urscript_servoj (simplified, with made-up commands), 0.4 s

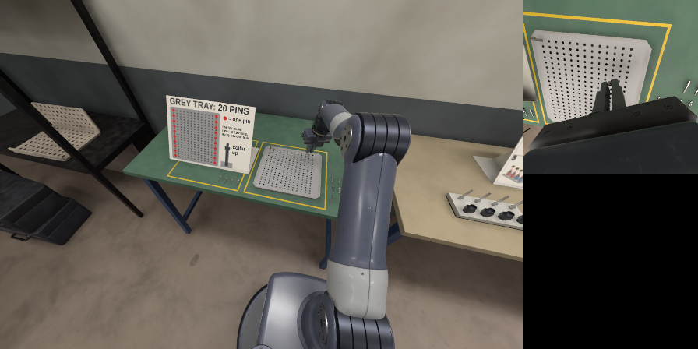R joints -8 53 54 8 65 -17, 670 113 100, 14 14 -98, 39 -92 -8, 7. Torso joints 493. Base. Camera 16 173 665, 62 16 -77, 25 -97 0
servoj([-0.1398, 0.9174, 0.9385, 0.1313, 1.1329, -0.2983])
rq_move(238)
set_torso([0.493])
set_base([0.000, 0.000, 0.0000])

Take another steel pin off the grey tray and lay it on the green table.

servoj([-0.0003, 0.9848, 0.8739, 0.0532, 1.3096, -0.2012])
rq_move(243)
set_base([0.000, 0.000, 0.0002])
